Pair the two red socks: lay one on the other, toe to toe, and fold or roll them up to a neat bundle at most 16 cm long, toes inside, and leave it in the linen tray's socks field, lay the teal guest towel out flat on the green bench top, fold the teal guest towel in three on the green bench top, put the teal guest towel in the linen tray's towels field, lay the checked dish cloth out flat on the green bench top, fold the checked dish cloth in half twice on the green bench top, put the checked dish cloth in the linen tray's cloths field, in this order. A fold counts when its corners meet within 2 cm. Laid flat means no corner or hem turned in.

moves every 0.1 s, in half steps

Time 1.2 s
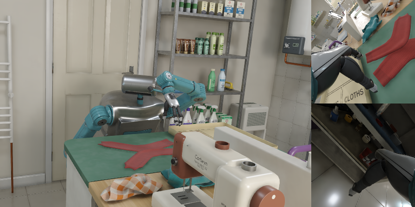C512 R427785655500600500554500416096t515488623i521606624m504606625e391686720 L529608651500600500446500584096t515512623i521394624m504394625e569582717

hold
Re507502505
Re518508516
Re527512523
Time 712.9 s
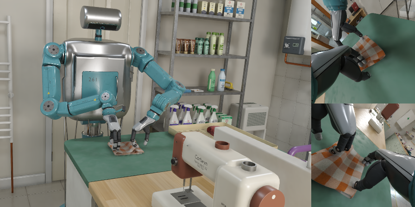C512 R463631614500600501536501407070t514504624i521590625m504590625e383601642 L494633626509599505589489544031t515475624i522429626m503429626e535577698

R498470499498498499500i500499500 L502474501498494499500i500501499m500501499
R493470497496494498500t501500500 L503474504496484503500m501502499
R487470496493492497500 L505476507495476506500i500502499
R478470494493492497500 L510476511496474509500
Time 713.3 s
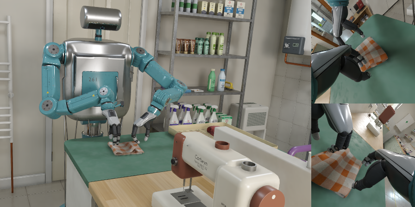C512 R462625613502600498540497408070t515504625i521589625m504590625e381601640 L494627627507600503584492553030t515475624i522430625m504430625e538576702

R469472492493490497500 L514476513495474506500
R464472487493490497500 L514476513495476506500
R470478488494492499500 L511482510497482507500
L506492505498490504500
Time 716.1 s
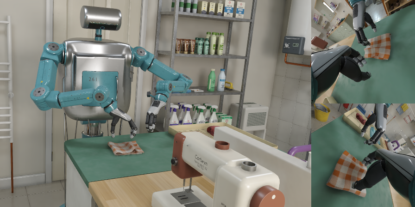C512 R472621618501600500598499520070t515504624i521589625m505590625e378584622 L506616641500600500535500594029t515475624i522431625m504431625e547571727

R511508505502468501500 L509498513500486500500
R509512504500476500500 L509498513500480500500
R508518506499486502500 L507500512500472500500
R508524506500492500500 L507504512500470500500
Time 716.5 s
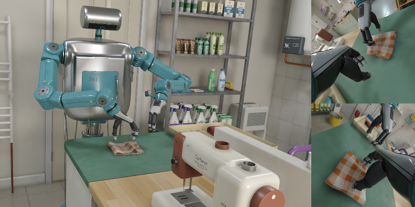C512 R474624620500600500594500535070t515504624i521589625m505590625e382583622 L507616644500600500518500598029t515475624i522431625m504431625e547571731

R509530504500492500500 L509504513500470500500
R509536504500490500500 L511506514500468500500
R511536505500492500500 L511506514500470500500
R505524503500496500500 L506504510500482500500
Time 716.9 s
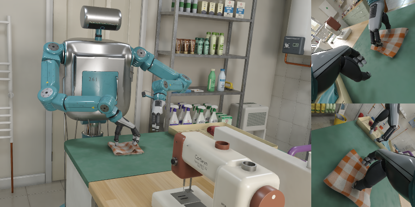C512 R476632621500600501591500541070t515504624i521589625m505590625e385585624 L510617646500600500497500600029t515475624i522431625m504431625e547572734

hold
hold
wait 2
R500502500
R500504500
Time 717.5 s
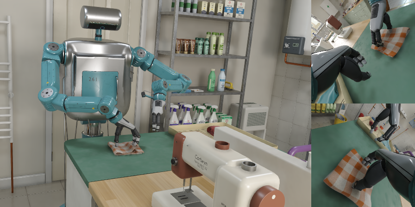C512 R476632621500600501591499541070t515504624i521589625m505590625e386585624 L510617647500600500496500600029t515475624i522431625m504431625e547572734

R500506500
R500506500
R500506500
R500506500
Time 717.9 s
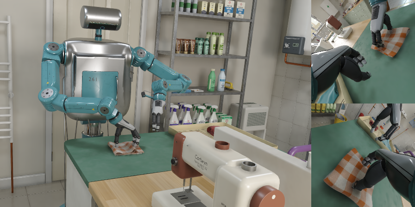C512 R476633621500600501591499541070t515504624i521589625m505590625e386585624 L510617647500600500496500600029t515475624i522431625m504431625e547572734

hold
R500504500
hold
hold
Ri501501500
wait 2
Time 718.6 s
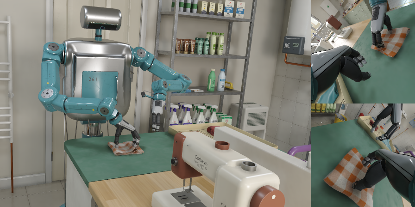C512 R476634621501600501591499541070t515504624i521589625m505590625e386586624 L510617647500600500496500600029t515475624i522431625m504431625e547572734

R499502497500508500500
R498504495500522500500m499500500
R499504493500530500500
R499502493499532502500
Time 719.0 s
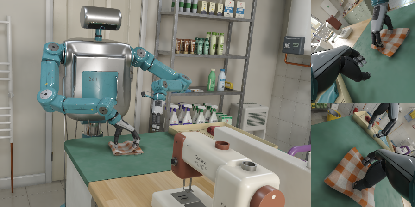C512 R476634620501600501596499529070t515504624i522590625m504590625e383587625 L510617647500600500496500600029t515475624i522431625m504431625e547572734

R497504492499532502500i499500500m500499500
R497504492500532500500
R495504491500532500500
R495504491499532502500
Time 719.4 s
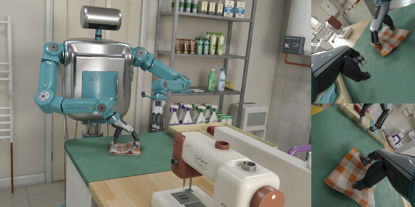C512 R475634618501600501600499506070t515504624i521590625m504590625e380590627 L510617647500600500496500600029t515475624i522431625m504431625e547572734

R497504492499532502500
R497506492499532502500
R497506492499532502500
R497504492499532502500m499499501
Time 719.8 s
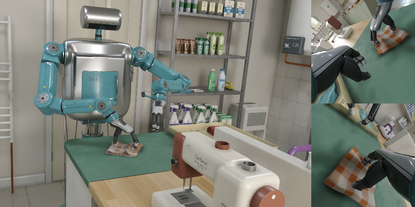C512 R475634617501600500598499483070t515504624i521590625m504589625e379592629 L510617647500600500496500600029t515475624i522431625m504431625e547572734

R497504492499532502500i500499500
R497506492499532502500t501500500
R495506491502532501500
R495506491502532501500
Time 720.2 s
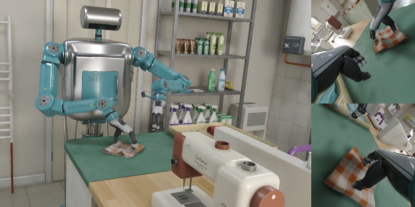C512 R474634615501600500592499461070t515504624i521589625m504589626e380595633 L510617647500600500496500600029t515475624i522431625m504431625e547572734

R495506491501532503500
R497506492501532503500
R497506492501532503500
R495506491501532503500i500500501m500501500
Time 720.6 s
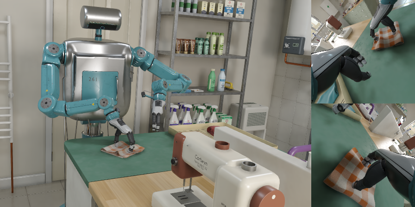C512 R474634614501600500580499441069t515504624i521589625m504589626e382598637 L510617647500600500496500600029t515475624i522431625m504431625e547572734

R495506491501532503500
R495506491501532503500
R496506494501532503500i501501500
R495506493501532503500i500503500
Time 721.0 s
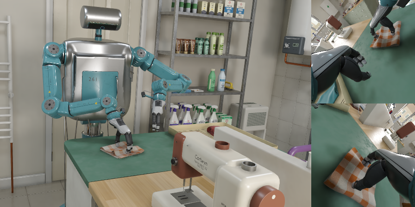C512 R474634612501600500565499424070t515504624i521589626m504589625e385600640 L510617647500600500496500600029t515475624i522431625m504431625e547572734

R495506491501534503500t500504500i500501500m500499500
R495506491501532503500t500508500i500498500m500497500
R498506495501522503500t500511500i500495500m500496500
Rt500508500
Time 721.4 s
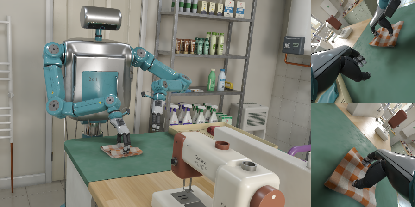C512 R473634611501600500548499412062t515510625i521588626m505588625e389600643 L510617647500600500496500600029t515475624i522431625m504431625e547572734

R497506501501504503500t500504500m499496500
R497506501t500501500m499496500
Rt500499500
Rm500497500
R498502499 L498502499
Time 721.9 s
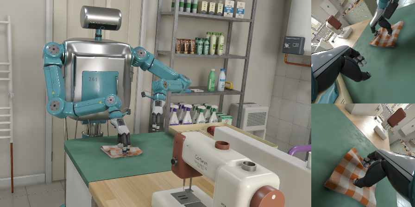C512 R473634611500600499546499411057t515513625i521586626m504584625e390600643 L510617647500600500496500600029t515475624i522431625m504431625e547572734

R498492499t500499500 L491502496
R498480499i500499499 L486504493501498498500
R500474500500500500500 L486504493e497508483
R502472501t500494500i500502500m500505500 L486504493
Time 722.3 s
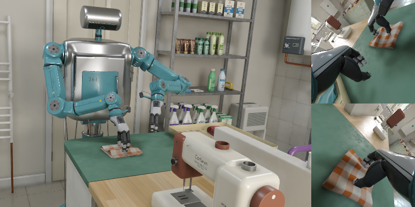C512 R473631610500600500546500411056t515512625i521585625m504583625e390600643 L507618646501600500495500600029t515475624i522431625m504431625e546574731

R502472501t500492500i500504500m500507500 L486504493500498500500
R500476500i500504500 L487504494
R500486500
L498500499
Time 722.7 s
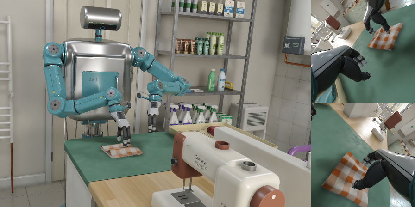C512 R473626610500600500546500411069t515505625i521589625m504589625e391599642 L505619644500600500494500600029t515475624i522431625m504431625e545576729

hold
hold
R486498502500492500500t500503500i500496500m500496500 L480502490500498500500t500504500i500497500m500497500
R472496507500484500500t500509500i500490500m500490500 L461504479500494500500
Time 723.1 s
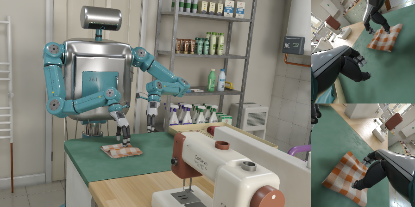C512 R471626611500600500550500413067t515506625i521587625m504588625e390599641 L502619643500600500493500600032t515477624i522430625m504429625e544577728

R466496506500482500500t500511500i500488500m500488500 L453506473500494500500
R469496505500482500500t500511500i500488500m500488500 L455508474500494500500
R471496506502482501500t500510500i500495500m500495500 L455508474500494500500
R471496506502484501500t500503500i500495500m500495500 L453508473500494500500
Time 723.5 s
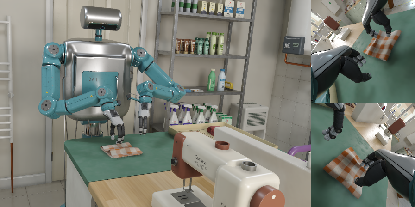C512 R464625613500600500561500421042t515518625i521575625m504575625e381600640 L492621638500600500488500599036t515479624i522428625m504428625e537585718

R469496505501484498500t500503500 L456508472500496500500
R471496506501482498500t500500499i500498500m500499500e457496488 L459506474500496500500
R470496508500482500500t500506499i500496500m500498500 L459506474500494500500
R469496505500482500500t500501500i500499500m500499500 L460508472500494500500
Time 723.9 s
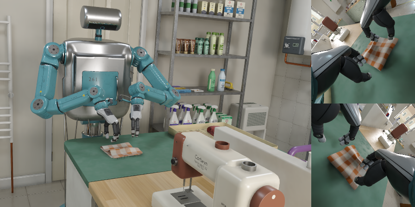C512 R458624614501600500571499429036t515521624i521571625m504573625e372600638 L483622632500600501484499599036t515479624i522428625m504428625e529590709

R467496504502482501500t500504500i500497500m500498500 L458506471498494499500
R469496505502484501500t500499500i500501500m499500500 L460504472498494499500
R482498505500490500500m500501500 L476502482
Rm500501500
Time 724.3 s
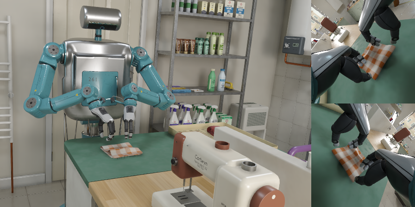C512 R453623615501600500577499436035t515522624i521572625m504573625e365599637 L476623627501600500481500598036t515479624i522428625m504428625e522593702

L500500500
R500500500
hold
hold
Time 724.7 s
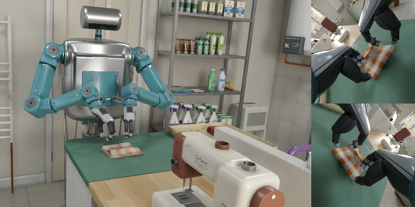C512 R453623615501600500577500436036t515521624i521572625m504573625e365599637 L476623627501600500481500598036t515479624i522428625m504428625e522593702

hold
R499500497
hold
hold
hold
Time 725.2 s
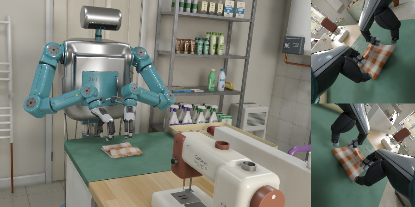C512 R453623615501600500577500436036t515521624i521572625m504573625e365599637 L476623627501600500481500598036t515479624i522428625m504428625e522593702

R502508501504506497500t500504500i500496500m500495500 L502508501499494506500t500496500i500504500m500504500
R504516502508512493500 L501516503497488510500
R506518501509514491500 L502518505497486512500m500504500
R507518499509516491500t500502500i500498500m500499500 L502518505497484512500t500497500i499501500m500501500e499508520
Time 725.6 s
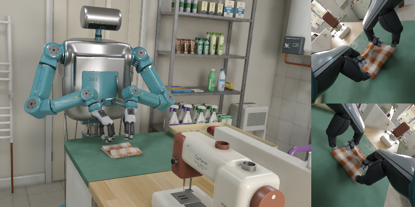C512 R454626615506600505572500430028t516525624i521568625m504568625e364601639 L476626628493600498473500596028t515475624i522432625m504432625e522595705

R504518500508516493500t499500500 L501518503495484511500t500500501m500501500
R504518500508514493500t500501500i500498500m500499500 L499518502495486511500t500498500i500502500m500502500
R504520500509514491500t500505499i500496499m500498499 L499518502497486512500t500492498i500506499m500504499
R504518500509514491500t500501500i500499500m500499500 L498516504497486512500t500499500i500500501m499500500
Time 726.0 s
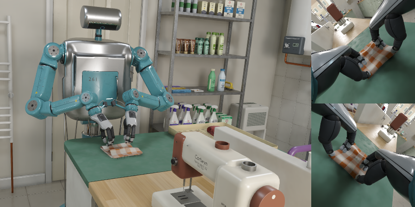C512 R455630615513599511563500423024t515527624i521565625m504567625e364603643 L476630628485599494462500593021t515471623i521435625m504434625e521597709

R502510501504510495500i500502500m500501500 L498510504498490508500i500498500m500499500
Lt500504501
R500500500500500500500 Li500499500m500499500
hold
R500500500
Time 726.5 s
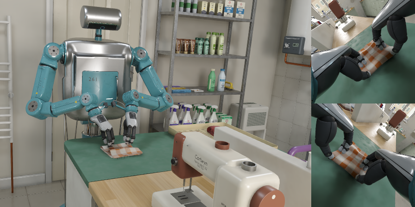C512 R455631615514598512561500421027t515526624i521568625m504568625e364604645 L476631628483598493460499592027t515474624i521432625m504432625e520598710

hold
hold
R502500501
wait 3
R500504500 L502506496
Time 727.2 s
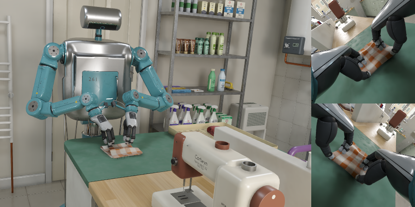C512 R455631615514598512561500421027t515526624i521568625m504568625e365604645 L476631628483598493460499592027t515474624i521432625m504432625e520598710

R500510500 L503512495498500499500
R500514500 L503516495
R499512497 L504514495
R499508497 L504508497
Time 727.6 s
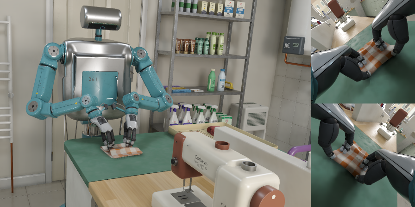C512 R455633615514598512561500421027t515526624i521568625m504568625e364604645 L476633627483598493460500592027t515474624i521432625m504432625e520598711

R500502500
hold
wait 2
R500502500
R500504500m500500501 L498504499
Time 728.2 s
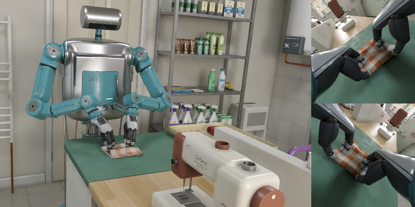C512 R455634615514598511561500421026t515526624i521568625m504568625e364604645 L477634627484598492460500592027t515474624i521432625m504432625e520598711

R500506500 L498506499
R502508501 L498506499
L498508499
L498508499
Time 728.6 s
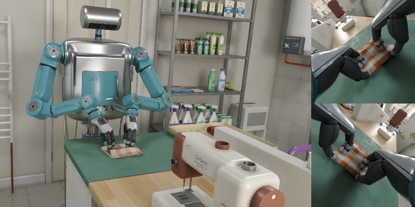C512 R456634615515598511561500421026t515526624i521568625m504567625e364604646 L476635627484598492460501592026t515474624i521432625m504433624e519599711

hold
Lm500498501
Rm500502501 L499508502m501498502
R499508502
Lm501497502
Lm500497502
Rm500503502 Lt499500500
Rt500503500i500496500m500497501 Lt500496500i500505500m499502501
Rt500504500m500496501 Lt500495500m500503501
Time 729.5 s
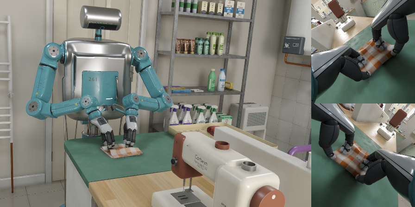C512 R456634615515598511561499421024t515527624i521566625m504566625e364604646 L476634627484598492460501592024t515473624i521434626m504434625e519599711

Ri500496500 L499506502i500505500m500504501
Rt500503500i500495500m500496500 L499508502t500495500i500506500m500499500
Rt500503500m500496500 Lt500495500i500505500m500499500
Ri500495500m500496500 L499508502t500494500i500506500
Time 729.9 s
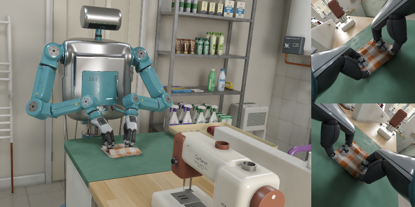C512 R456634615515598511561499421016t516531624i521561625m504562625e364604646 L476634627484598492460501592019t516471625i521441626m504434625e519599711

Rt500504500i500495500m500501501 Lt500493500i500506500
Ri500495500 Lt500498499i500506499
Rt499504500i500495500 Li500506499
Rt499505500i500495500 Lt499500499i500506499
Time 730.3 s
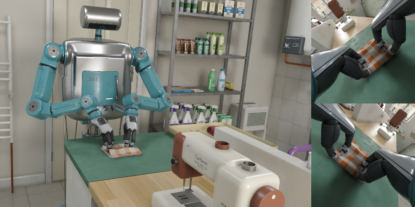C512 R456634615515598511561500421011t515532625i521555626m504562625e364604646 L476634627484598492460501592015t516470625i521447625m504434625e519599711

Rt500505500i500495500
Rt500506500i500494500 Li500505500
Rt500507499i500494499 Li500505499
Rt500508499i500495499 Lt500493499i500503499m500501500
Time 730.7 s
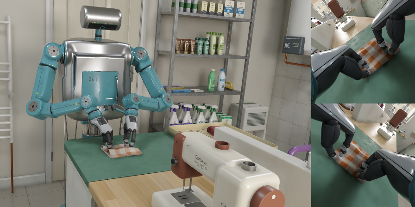C512 R456634615515598511561500421006t515535625i521549625m504563625e364604646 L476634627484598492460501592013t516471625i521451625m504434625e519599711

Rt500506498i500498499m500499500 L499508502t500487496i499506497m500503499
Rt500510497i499497499m500498500 Lt501481495i498509496m500506499
Rt501514495i499494497m500495499 Lt501483495i499507497
Rt501514496 L500508500
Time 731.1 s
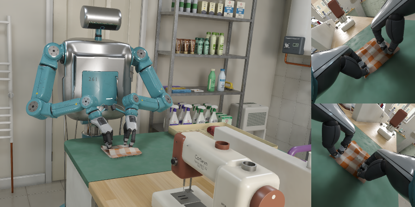C512 R456634615515598511561500421001t515539624i521548625m504561625e364604646 L476635627484598492460501592001t516463623i520457623m504437624e519599711

Lt501486496i500504498m500505499
Ri499494498
R497508501 Lt501486495i499505497m500505499
Lt501486495i499506497
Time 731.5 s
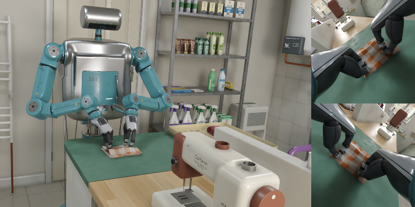C512 R456634615515598511561500421000t515540624i521549625m504560624e364604646 L476635627483598492460501592000t515462624i520456623m504439624e519599711

hold
Ri499493497
hold
hold
R498502499 L502502501
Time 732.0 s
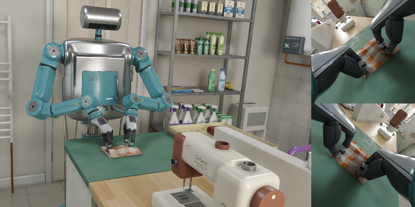C512 R456634615515598511561500421000t514541624i521548625m504560624e364604646 L476635627483598492460501592000t515462623i520456623m504440624e519599711

R498496499 L502494501
R500490500 L503488499
R500486500 L501484498
R500488500
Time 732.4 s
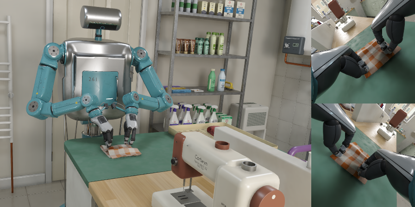C512 R456632615514598511561500421000t514542624i521549625m504558624e365604645 L476632627484598492460500592000t514460623i520455624m504443623e519598710

R500496500 L500496500
R500502500t502509497 L500500500t501499502i502498501m500501502
hold
L500502500t501498501i501496501m500502501
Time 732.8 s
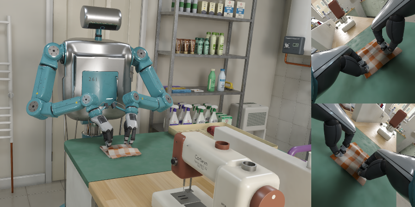C512 R456632615514598512561500421000t513542624i521549625m504558624e365604645 L476632627484598492460500592000t514460625i521452625m504443625e519598710

Lt501496500i500497501m500504501
Li500498500m500505500
R493498497t503508497i499494497 L500498500t501503499i500491501m500499500
R474488485497500501500t502500499i500502500m500504501 L502492501501498498500t501509499i500489500m500492499
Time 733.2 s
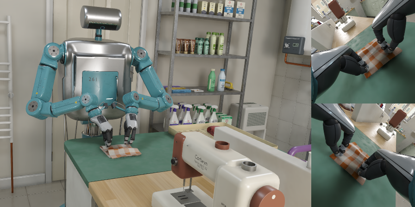C512 R454631615514598511561500421000t514542624i521549625m504558624e364604645 L476632627484598493460500591000t515460625i521450626m504446625e519598710

R457478475496500503500t502488500i501514501m500509501 L503486499503496495500t501515500i501487500m500487500
R452476475496500505500t501481501i500518501m500512501 L501488498503496495500t500515500i500483500m500486500
R458480477496502505500i500518500 L499492497503496495500t500511500i500486499
R465486481497502507500 L499496497504494491500i500491500
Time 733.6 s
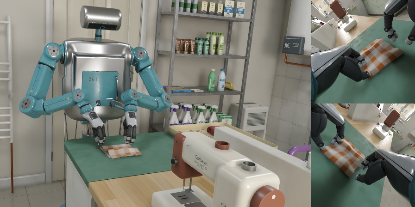C512 R445627610511599508560500420028t515525624i521567626m504570625e357602642 L477629627488599494457500590029t515475624i521432625m504431625e518598708

R468488483497504507500 L498500499505492489500
R468488483495504506500 L496500498507492490500i500499500m500499500
R472490484495504506500 L498500499508492488500
R476494486497506507500 L496500498506492487500
